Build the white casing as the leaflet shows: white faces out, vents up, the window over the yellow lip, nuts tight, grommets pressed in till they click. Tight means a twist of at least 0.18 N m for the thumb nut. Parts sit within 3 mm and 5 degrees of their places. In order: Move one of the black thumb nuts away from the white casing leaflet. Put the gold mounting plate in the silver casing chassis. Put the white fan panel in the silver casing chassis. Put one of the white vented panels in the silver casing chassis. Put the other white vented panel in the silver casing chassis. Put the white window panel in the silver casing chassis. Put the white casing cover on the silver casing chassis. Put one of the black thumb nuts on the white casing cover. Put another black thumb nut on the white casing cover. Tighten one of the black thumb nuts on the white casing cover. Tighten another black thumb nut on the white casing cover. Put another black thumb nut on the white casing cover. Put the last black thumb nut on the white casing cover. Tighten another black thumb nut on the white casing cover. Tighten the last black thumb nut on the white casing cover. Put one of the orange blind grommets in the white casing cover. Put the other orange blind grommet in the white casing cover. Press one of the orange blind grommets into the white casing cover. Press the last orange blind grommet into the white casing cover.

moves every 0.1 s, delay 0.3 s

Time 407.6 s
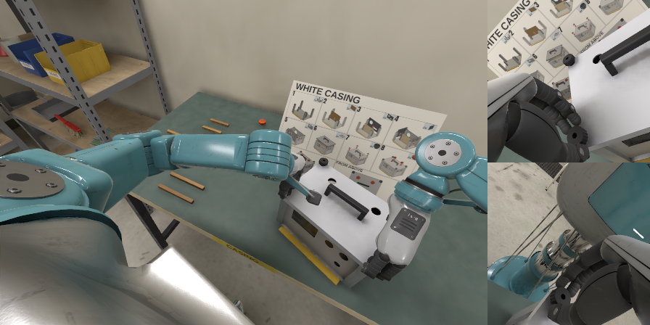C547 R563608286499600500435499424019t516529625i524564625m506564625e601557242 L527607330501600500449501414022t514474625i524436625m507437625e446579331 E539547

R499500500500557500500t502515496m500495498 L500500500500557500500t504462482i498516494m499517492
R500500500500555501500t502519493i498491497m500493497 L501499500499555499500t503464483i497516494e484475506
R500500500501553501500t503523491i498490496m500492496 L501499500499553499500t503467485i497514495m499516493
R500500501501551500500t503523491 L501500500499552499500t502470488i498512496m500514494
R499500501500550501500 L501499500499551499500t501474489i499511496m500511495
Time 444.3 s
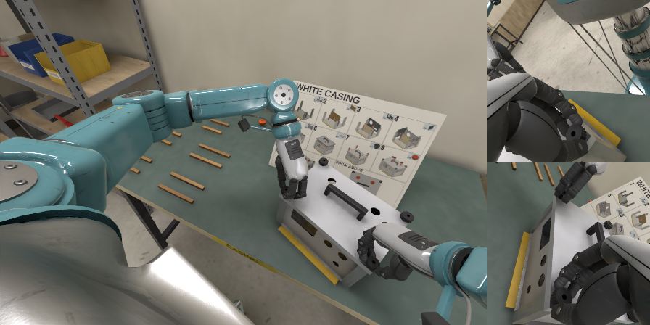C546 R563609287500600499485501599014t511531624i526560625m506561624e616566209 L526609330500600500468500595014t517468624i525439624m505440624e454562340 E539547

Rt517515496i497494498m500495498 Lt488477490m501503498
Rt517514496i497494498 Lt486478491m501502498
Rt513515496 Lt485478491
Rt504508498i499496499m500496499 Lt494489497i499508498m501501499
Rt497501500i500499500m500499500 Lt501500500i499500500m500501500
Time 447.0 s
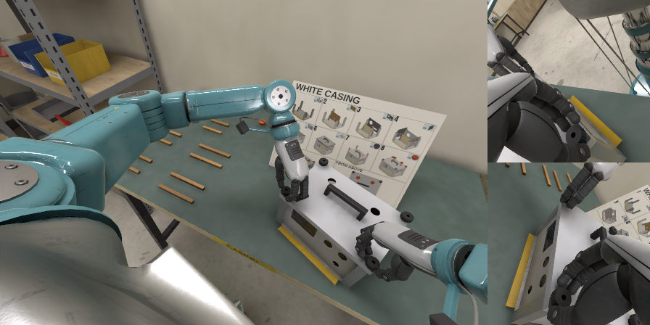C546 R563609287501600499466501594025t515526624i524567625m506566625e617564208 L526609330500600500450499587025t515474624i524433625m506433625e449562340 E539547

Rt502526492i498488496m499490495 Lt501482495i499506498m500506497
Rt504538483i497481493m499482491 Lt503466487i498515494m499514493
R499500501500502500500t505541479i497479491m499482490 L500500500500503500500t506458479i497521491m499519490
R499500500500519500500t506541479i497478491m499482491 L500500499500520500500
R499500501500540500500t506539481i497479492m499483492 L500500499500541500500t506460480i496521491m499518491e537496502
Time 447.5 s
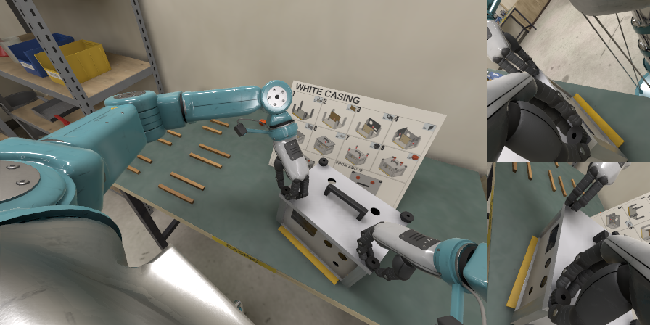C546 R563609287500600500464501593017t515529624i523562625m506561624e617563208 L526609330500600500448500585019t515472624i523438625m506438625e448562340 E539547

R499500501501553500500t507537482i496481492m500484492 L500500499500553500500t505463482i495520492m499517492
R500499501501556500500t510533485i496485494m501486494e478523535 L500499499500555500500t501466485i496518493m501514494
R500499501501540500500t513528489i497489496m500488495 L500499499500539500500t498471487i497517493m503510495
R500499501501518499500t516522492i497491496m499491496 L498499499501518501500t492475490i499515495m502507497
Rt518518494i497493497m500493497 Lt486480492i498513495m501503498
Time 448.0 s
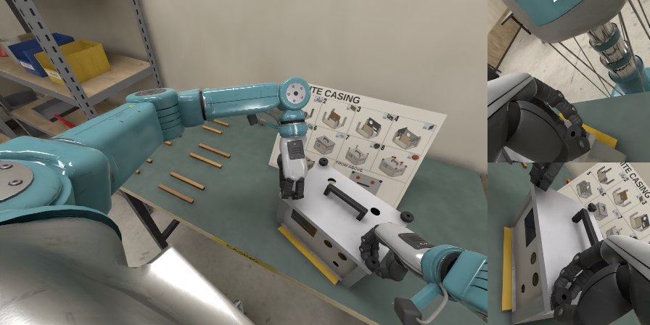C547 R563609287500600499510501599013t508531623i525559624m506560624e614569212 L526609330500600500493500600012t520468623i524439625m502443623e460561340 E539547

Rt519516496i497494498m500494498 Lt484485494i499511496m502501499
Rt514513497i498494498m500495498 Lt486488496i499509497m501500499
Rt503506499i500496499m499500500 Lt494494499i499504499m500500499
Rt495501499i501499500m500503501 Lt502499500i499500500m499500500
Rt496500499i501500500m500504501 Lt502499499i500499500m500499500
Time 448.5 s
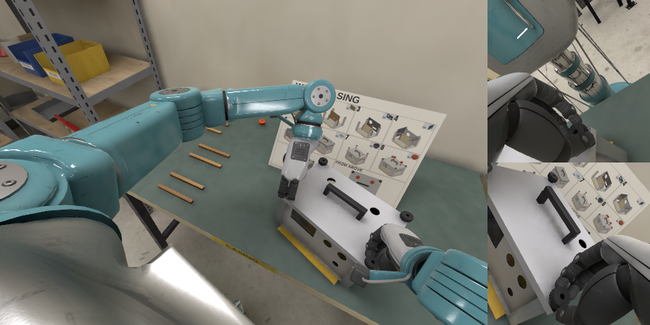C546 R563609287500600500544500590013t509531623i524561625m506557623e609573219 L527608330500600500527500596011t526467623i524437625m505445623e469560339 E539547

Rt498499499i500501499m500504500 Lt501500499i500498500m500498500
Rt500499499i500502499m500504500 Lt500501499i500498500m500497500
Rt501496500i500505500m500505500 Lt499503500i500496500m500493501
Rt506494501i500506501m500506501 Lt493506501i500495500m501487502
Rt509495502i499505501m500505501 Lt491505501i500497500m501487501
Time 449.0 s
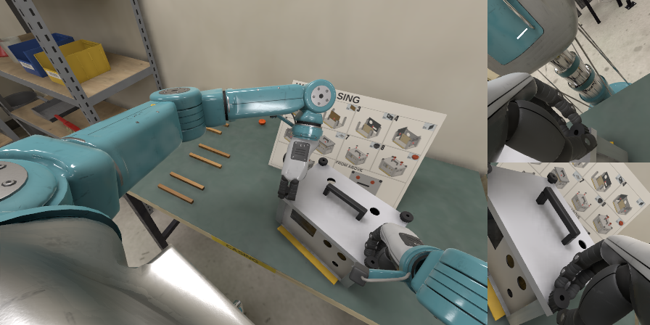C547 R563608287500600500544500590017t504529622i525561625m506561624e609573219 L527608329500600500528500596015t527470623i524435625m504445623e469560339 E539547

R500500500t508498502i499503501 Lt491503501m502492501
Lm502498501
Rt502501500m500501500 Lt497500500
Rt501501500i500501500
Rt501501500 Lt499500500
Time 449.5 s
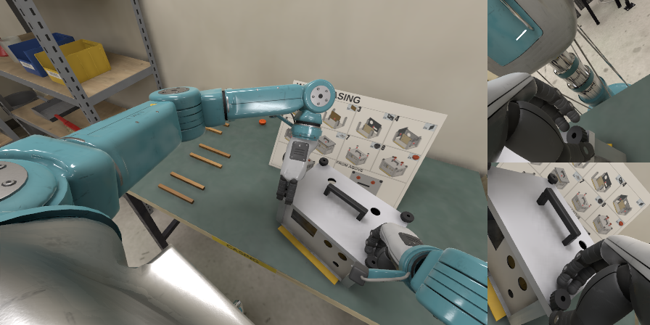C547 R563608287500600500544500590030t512523624i524568625m506568625e609573220 L526608330500600500528500596030t519475624i524431625m505430625e469560339 E539547

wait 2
E488501
E464503
E431505
E399508
E373510
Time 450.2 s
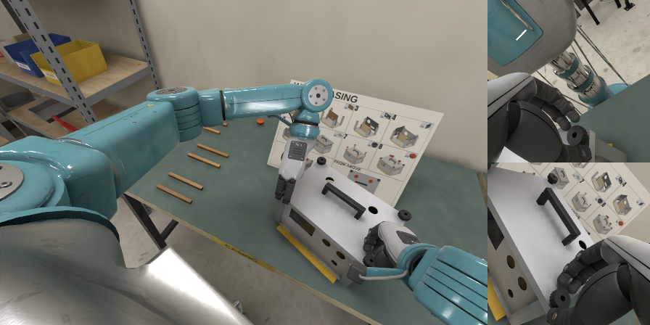C547 R561608288500600500542500591030t515524624i524569625m506569625e609573222 L524608330500600500526500597030t516476624i524431625m507430626e466560338 E537547

E358511
E355511
E365510
E387508
E418506
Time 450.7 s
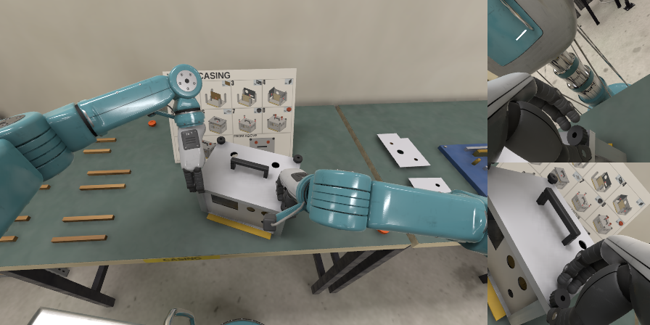C549 R517607313500600500484500599030t515524624i524569625m506569625e594572286 L463607327500600500467500594030t516476624i524431625m507430626e411559301 E503549

hold
hold
hold
hold
hold
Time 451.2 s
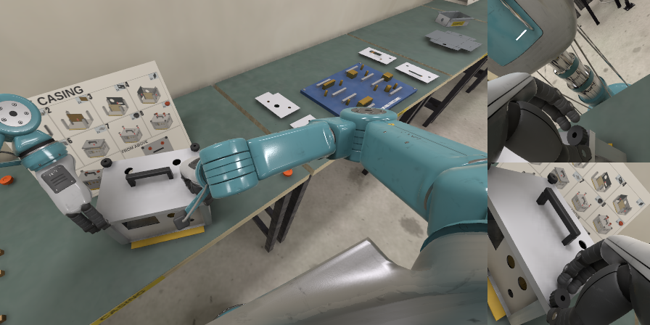C551 R475607312500600500438500579030t515524624i524569625m506569625e556571325 L421606297500600500426500567030t516476624i524431625m507430626e388558250 E474551

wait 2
R500487500t500496500i500504500m500505500 L500487500t500504500i500496500m500496500e498491501
R501474501t500494500i500506500m500507500 L499474500500499500500t500506500i500494500m500494500e494480500
R506469504 L496466500501496499500e492477498
R513475508500499499500t500498500i500501500m500501500 L492468500501491498500e490483491
R519490514t500496500i500504500m500504500 L488478500501487498500
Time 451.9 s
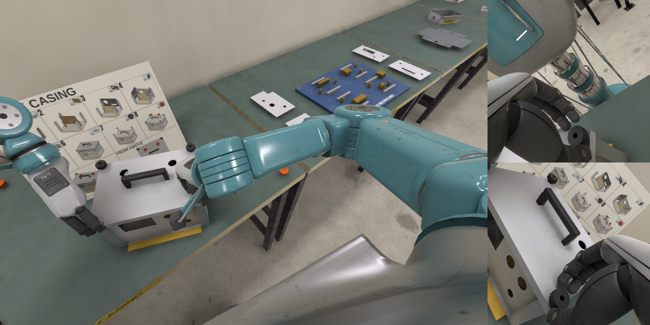C551 R474605312500600500437500578031t515524624i524570625m506570625e554571326 L420605296500600500425500566031t516476624i524430625m507430626e387557248 E474551

R524506518500498500500 L485491500501484498500
R526514519 L484499500502482497500
R526517519500498500500 L484501500502482497500
R526517518500498500500 L484501500502482498500
R526517519500498500500 L484501500502482498500
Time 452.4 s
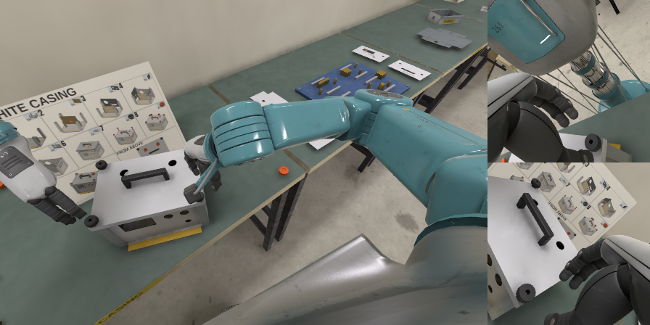C551 R482597317500600500436500577045t515517624i524577626m506578625e563565328 L415592297502600502414501551042t515481624i524425625m507424626e382549244 E474551

R526516519 L484502500503482498500
R526516519500499500500 L483501500503482497500
R526517519500498500500 L483501500502482497500
R527517519500498500500 L484501500502482498500
R527517519500498500500 L485501500502482498500e493497479
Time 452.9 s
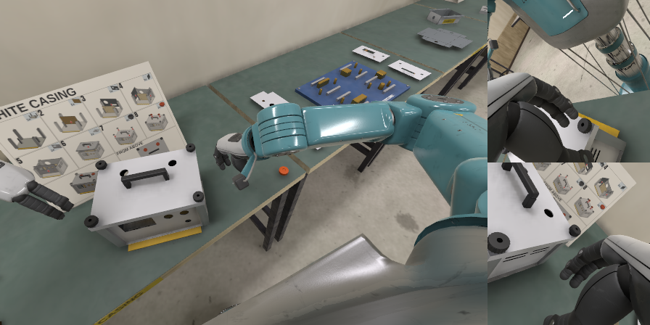C551 R495605327500600500433500575048t515516624i524578625m506579625e584564322 L407592297505600507402503520042t515482624i524425625m507424626e377551233 E474551

R526516519 L484501500503482498500
R526516518500499500500 L484501500503482497500
R526516518500498500500 L484501500502482497500
R526517519500498500500 L484501500502483498500
R526517519 L484501500502483498500
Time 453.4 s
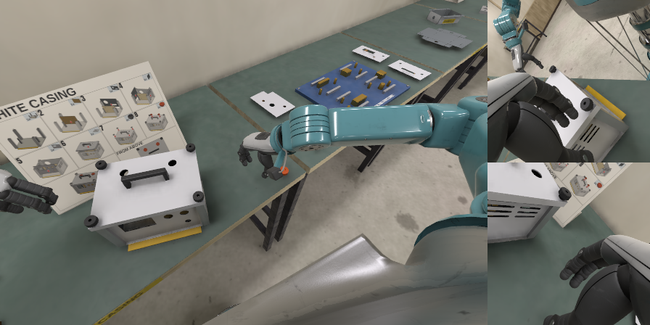C551 R509614337500600500431500572048t514516624i524578625m506579625e599559314 L398593297506599513401507487042t515482624i524425625m507424626e373551221 E474551

R526517519500499500500 L484501500503482498500
R525517519500498500500 L484501500503482497500
R524516517500498500500 L485501500502483498500
R522515516500498500500 L487501500502485498500
R515512513 L490501500502488498500
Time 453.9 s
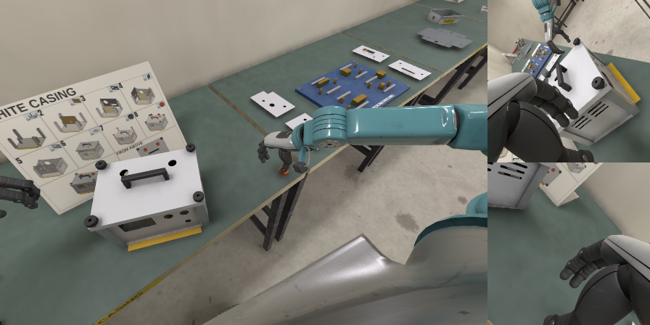C551 R523623347500600500429500570048t515516624i524578625m506579625e607554308 L390593297505598519411513457042t515482624i524425625m507424626e372551211 E474551

R508509509e499498502 L493501500501492499500
R503505504
L498500500500499500500
hold
L500500500
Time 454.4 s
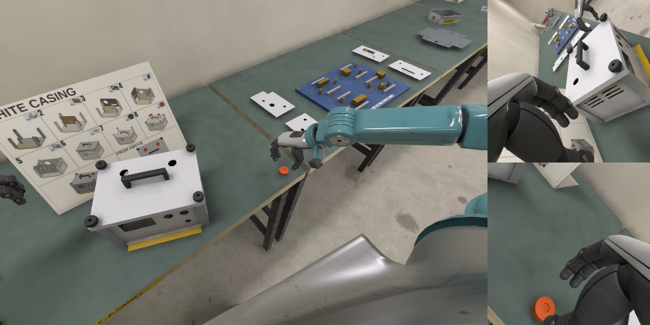C551 R532630354500600500427500568048t515516624i524578625m506579625e609553307 L384594298503597523425517437042t515482624i524425625m507424626e371550204 E474551

hold
hold
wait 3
R500509500
R500518500
R500520500
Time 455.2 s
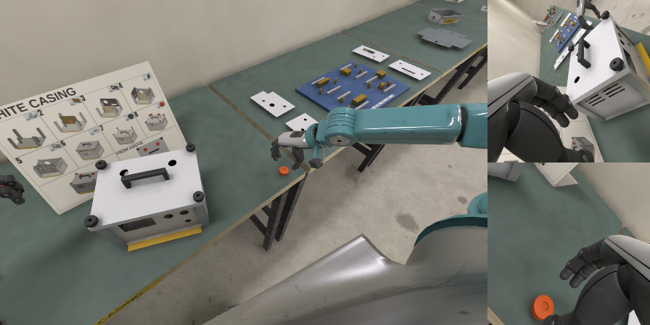C551 R533630355500600500427500568048t515516624i524578625m506579625e609553307 L383594298503597523425517436042t515482624i524425625m507424626e371550203 E474551

R500517500t501502500i500497500m500498500
R500515500t501504500i499498500m500499500
R499511500t501511499i499495500m500496500
R500506500t500501500i500499500m501500500
Rt500497500m500499500
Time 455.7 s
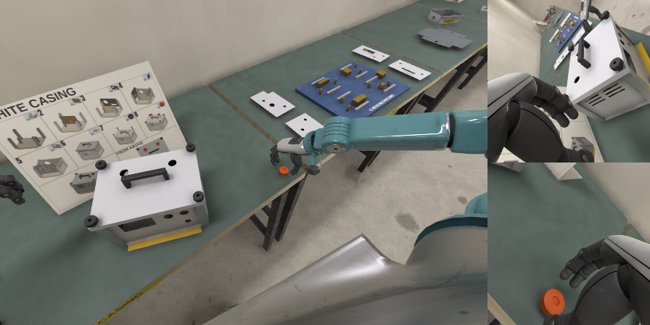C551 R533638355500600500427500568047t515516624i524578625m506579625e607556308 L383594298503597523425517436042t515482624i524425625m507424626e371550203 E474551

hold
R500500500
Rt500502500i500497500m500498500
Rt500509500i500491500m500493500
Rt500511500i500489500m500489500
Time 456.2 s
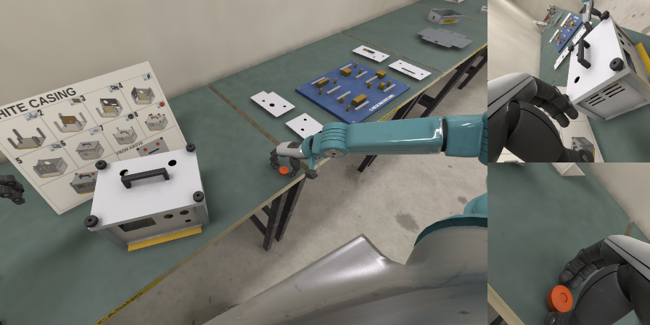C551 R533641355500600500427500568042t515519624i524575626m506576625e606558308 L383594298503597523425517436042t515482624i524425625m507424626e371550203 E474551

Rt500509500i500494500m500490500
Rt500503500i500496500m500496500
Rt500506498i499495498m500498499
Rt502522493i498487496m500491496
Rt504536485i497481493m499484493
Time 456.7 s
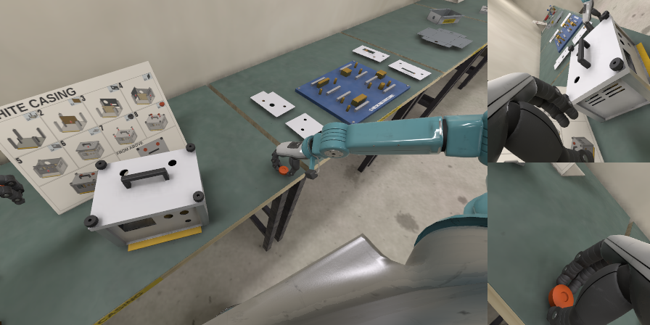C551 R533641355500600500427500568026t515526624i524567626m506567625e606558308 L383594298503597523425517436042t515482624i524425625m507424626e371550203 E474551

hold
Ri497481493m499484493
Rt504531487i497482494m500485494
Rt504528489i497483495m500486495
Rt503525491i498485495m501488495
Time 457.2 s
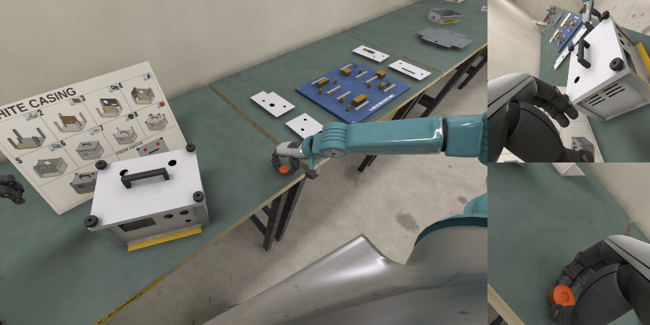C551 R533641355500600500427500568021t515529624i524565625m505566624e606558308 L383594298503597523425517436042t515482624i524425625m507424626e371550203 E474551

R500498500t502520493i498487496m501490496
R500486500t502517495i498489497m500492497
R500472500t502515495i498490497m500493497
R500460500t502514497i499491498m500494498
R499452500t502513497i499492498 L500501500500499500500
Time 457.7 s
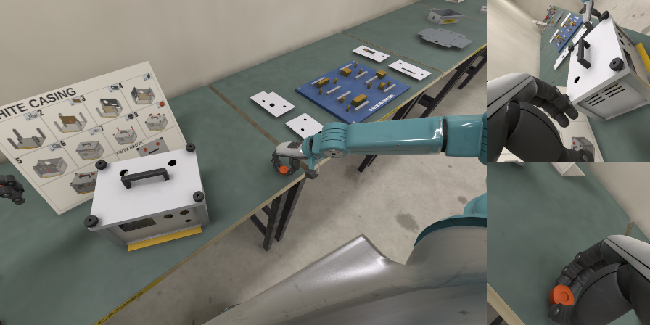C551 R533641355500600500427500568022t515529624i524565625m506566625e606558308 L383594298503597523425517436042t515482624i524425625m507424626e371550203 E474551

R498450498500499501500t502517495i498490497m500493497 L498501500501497500500
R495452496500497501500 L495502500501494499500
R491463494501496502500t502517495i498491497 L490504500501489498500
R487475492502495504500t502518495i499490497 L486506500502484498500
R485483490502494505500t502519494m499492497 L484506500502482498500
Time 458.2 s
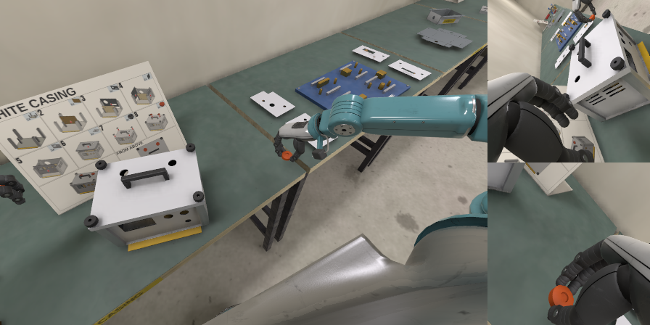C551 R532620354500600501427499568023t515527624i524565626m507566625e611549305 L383594298502597524426518435042t515482624i524425625m507424626e371550203 E474551

R485485490502494505500t502520494i498489497 L484506500502482497500t500502500i500498500m500498500
R485487490502494504500 L484506500503482497500t500503500i500497500m500497500
R485489490503494504500 L484506501503481498500
R485490490503494505500 L484506500502481498500e500492492
R486490490502495505500 L485506500502482498500e500492493
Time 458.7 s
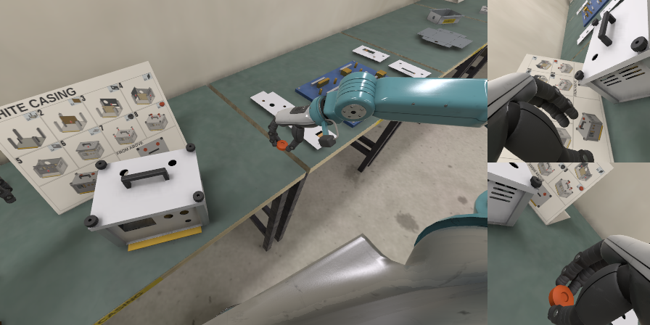C551 R525606350493600504421492561022t515528624i524564626m506566624e613545304 L376597298500596527447522418042t515482624i524424625m507424626e371549197 E474551

R486489490502495504500 L484506500502482498500e501498493
R485489490502494504500 L485507501502482498500e501500495
R485489490502494505500 L484506500502482498500
R485490490502494505500 L484505500503482498500
R485490490503494504500 L485507500503482497500
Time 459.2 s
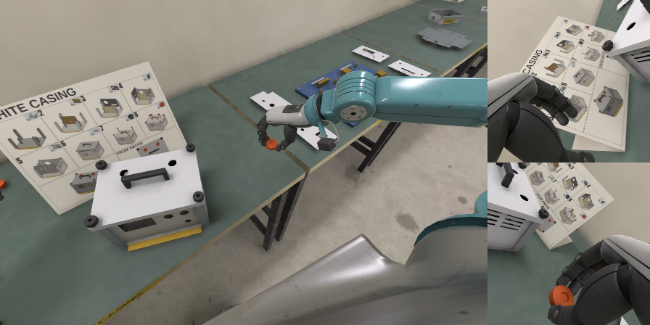C551 R517600345485599507416483552022t515528624i524565626m506566624e612545305 L367600298494595529479528406047t515484624i524422625m507421626e372547192 E474551

R485489490503494504500 L485507501502481497500
R485489490502494505500 L484506501502481498500
R485489490502494505500 L484505501502481498500
R486489490503494504500 L484505501502482498500
R486489491503495504500 L484506501503482498500
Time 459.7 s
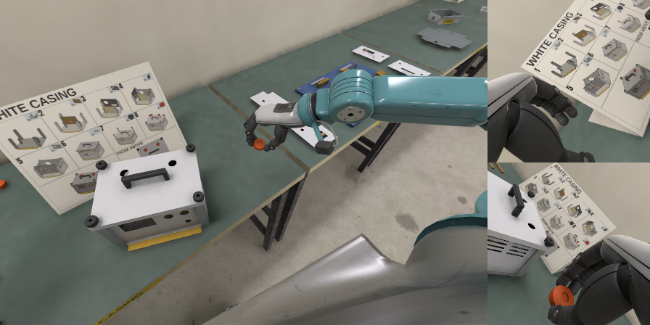C551 R509594340476597510413474541022t515528624i524565626m506566624e611546306 L359604299489595530511532406047t515484624i524422625m507421626e372549191 E474551

R486490491502495504500 L484506501503482498500
R487491492502495504500 L486505501502483498500
R490493493502496503500 L490503501502487499500
R493495495501497502500 L493502500501492499500
L496501500500496500500
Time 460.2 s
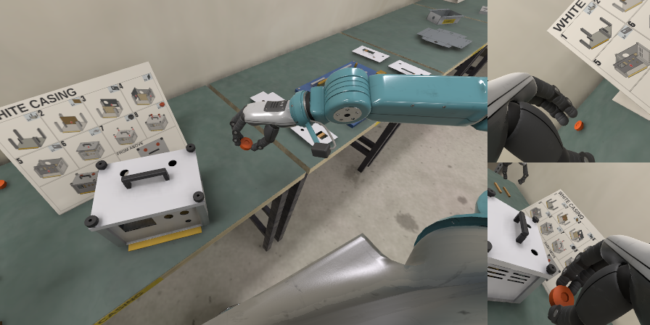C551 R501589335468594511411466531022t515528624i524565626m506566624e609547308 L350607299483594530543534416047t515484624i524422625m507421626e373554193 E474551

hold
hold
hold
B502503498
B509512493
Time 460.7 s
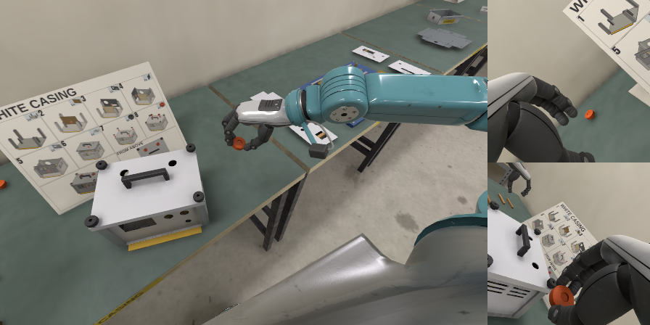C551 R498586333464593511411462526022t515528624i524565626m506566624e608548309 L347608299480594528554535424047t515484624i524422625m507421626e373556195 E474551

B518523486
L497503501 B526534480
B532542475
R498500500 B535545472
B535545472
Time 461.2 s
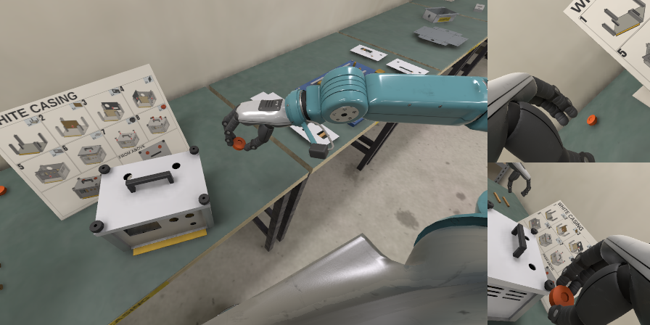C551 R498586333464593511411462526022t515528624i524565626m506566624e609548310 L347608299479594528554535424047t515484624i524422625m507421626e375556194 E474551

B532541475
B526533480
B518523486
B509511493
hold
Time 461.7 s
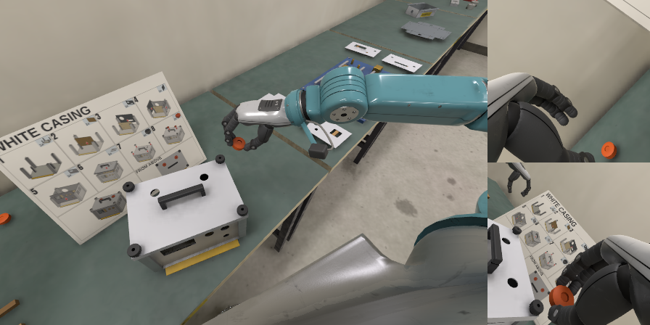C551 R498586333464593511411463526022t515528624i524565626m506566624e610548310 L347608299480594528554535423047t515484624i524422625m507421626e376556194 E474551

hold
hold
hold
hold
hold
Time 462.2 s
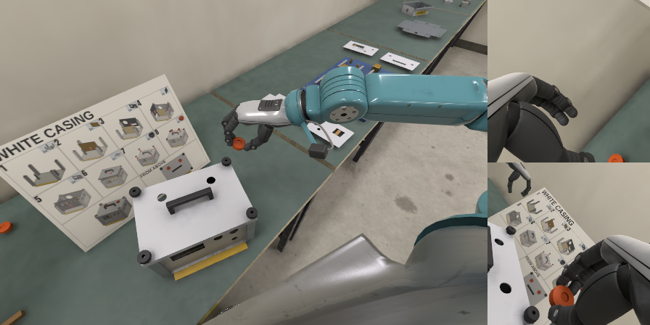C551 R498586333464593511411462526022t515528624i524565626m506566624e607548310 L347608299480594528554535423047t515484624i524422625m507421626e372556195 E474551

hold
E504500
E522498
E552496
E587493
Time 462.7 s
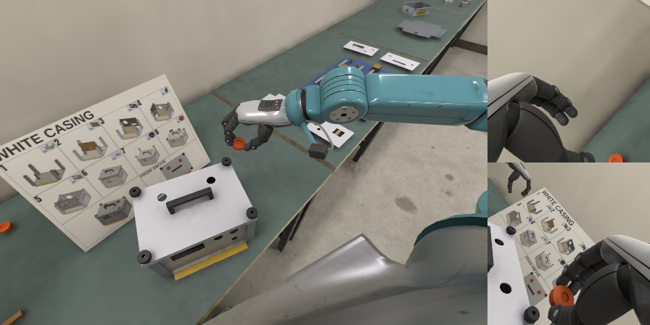C551 R498586333464593511411463526022t515528624i524565626m506566624e608548309 L347608299480594528554535423047t515484624i524422625m507421626e373556195 E474551

E615490
E629489
E627489
Rt502519494m500493498 E609491
E578493
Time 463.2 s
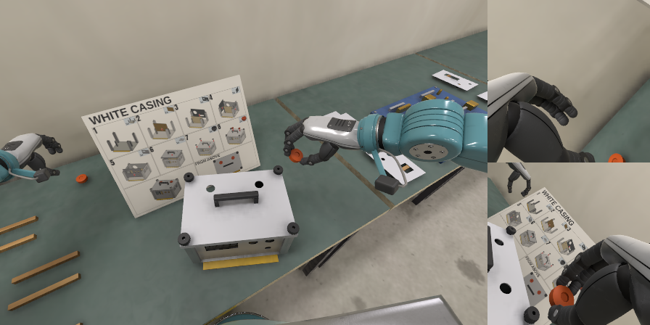C550 R536587326471593524427463558022t515528624i524565626m506566624e629549263 L384609351492594534522535409047t515484624i524422625m507421626e369557245 E495550

hold
hold
hold
hold
hold
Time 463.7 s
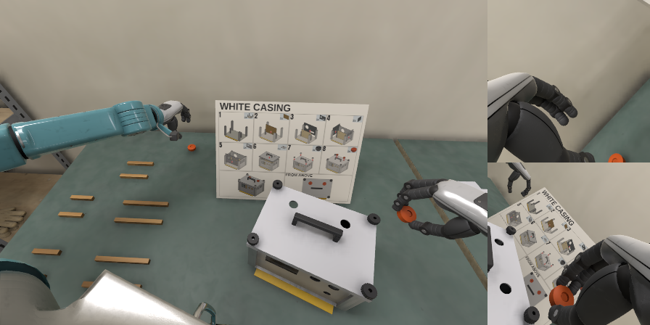C547 R576588298485593534462463585022t515528624i524565626m506566625e630550199 L452609390508594534477535409047t515484624i524422625m507421626e390558302 E523547

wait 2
L500509506496500501500
L500520513491500502500
Rt503518495 L500529519487500503500
L500533522485500504500
L501534522485500504500
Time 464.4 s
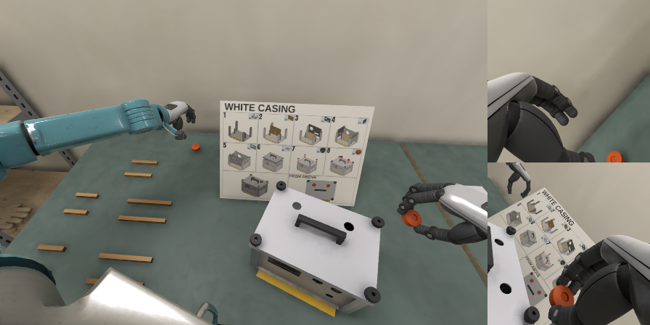C547 R577588297485593535463462585022t515528624i524565626m506566625e630550198 L454612392508595530476531408047t515484624i524422625m507421626e392558305 E523547

L501531521487500504500
L500524516490500503500
Rt502517495i499490497 L500516511493499502500
L499508505
L499503502499500501500
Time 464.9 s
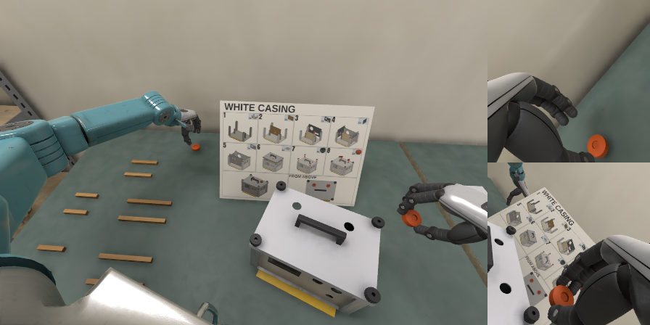C547 R577588297486593534463463585022t515528624i524565626m506566625e630550198 L454629402501600505475505403047t515484624i524422625m507421626e408564315 E523547

hold
L500500500
hold
hold
hold
